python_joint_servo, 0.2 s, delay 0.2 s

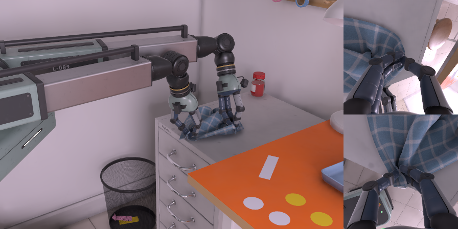R joints -50 89 267 2 -74 63, 531 407 679, 15 22 -96, 96 -25 9, 3, tips 0 -12 145, 12 5 147, -12 11 146. L joints 34 90 252 27 -91 101, 667 448 704, 24 -38 -89, 65 -62 44, 0, tips 0 5 145, 12 -2 146, -12 -4 147. Torso joints 415. Camera 700 -689 1271, -18 88 -44, 98 20 0
right.servo_j([-0.865, 1.556, 0.267, 0.033, -1.291, 1.101])
right.gripper.move(0.003)
right.move_thumb(0.000, -0.012, 0.145)
right.move_index(0.012, 0.005, 0.147)
right.move_middle(-0.012, 0.011, 0.146)
left.servo_j([0.586, 1.567, 0.252, 0.468, -1.582, 1.771])
left.gripper.move(0.000)
left.move_thumb(0.000, 0.005, 0.145)
left.move_index(0.012, -0.002, 0.146)
left.move_middle(-0.012, -0.004, 0.147)
torso.move(0.415)

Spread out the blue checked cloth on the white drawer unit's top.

right.servo_j([-0.864, 1.568, 0.267, 0.032, -1.304, 1.101])
right.gripper.move(0.000)
right.move_thumb(0.000, -0.005, 0.146)
right.move_index(0.012, 0.000, 0.146)
right.move_middle(-0.012, 0.012, 0.146)
left.move_thumb(0.000, -0.017, 0.131)
left.move_index(0.012, 0.016, 0.136)
left.move_middle(-0.012, 0.015, 0.136)
